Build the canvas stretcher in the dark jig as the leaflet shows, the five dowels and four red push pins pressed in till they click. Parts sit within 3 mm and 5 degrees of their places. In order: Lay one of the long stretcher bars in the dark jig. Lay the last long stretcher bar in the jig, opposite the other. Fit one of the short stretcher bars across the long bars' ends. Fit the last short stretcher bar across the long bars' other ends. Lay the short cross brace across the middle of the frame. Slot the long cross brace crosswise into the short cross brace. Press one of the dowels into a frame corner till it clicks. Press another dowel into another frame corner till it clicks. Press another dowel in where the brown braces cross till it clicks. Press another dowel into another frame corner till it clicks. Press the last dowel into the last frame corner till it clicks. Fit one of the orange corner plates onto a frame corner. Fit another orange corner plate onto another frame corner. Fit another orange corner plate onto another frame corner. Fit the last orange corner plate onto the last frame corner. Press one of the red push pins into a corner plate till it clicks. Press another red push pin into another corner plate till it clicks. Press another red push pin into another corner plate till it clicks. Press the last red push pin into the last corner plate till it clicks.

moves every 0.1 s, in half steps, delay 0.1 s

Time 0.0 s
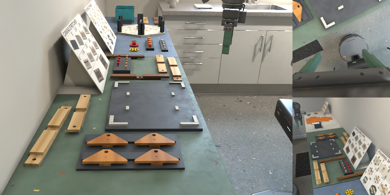C525 R567571498501600500531500595110e654484510

hold
B503500501
B512499503
R498500501 B524498506
B536496508
B546495511
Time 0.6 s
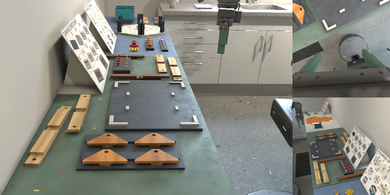C525 R561571498501600500530500595110e650484511

B554495513
B560495515
B565494516
B567494516
B566494516
